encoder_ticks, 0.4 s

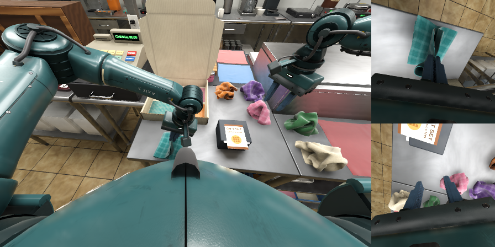R joints 127 61 -125 109 -74 83 -73, 426 -306 203, 0 0 -100, 91 42 0, 44. L joints 98 10 -112 107 -88 86 -91, 359 50 79, 3 31 -95, 9 95 31, 3. Torso joints 435. Base. Head 0 52. Camera 104 0 496, 62 0 -79, 0 -100 0
3493,2736,629,3283,1207,2994,1219,44,3164,2165,778,3264,1047,3032,1016,3,435,0,0,2048,2048,2640

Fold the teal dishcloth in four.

3493,2736,629,3283,1207,2994,1219,44,3185,2198,775,3288,1055,3051,1000,0,435,0,0,2048,2047,2639
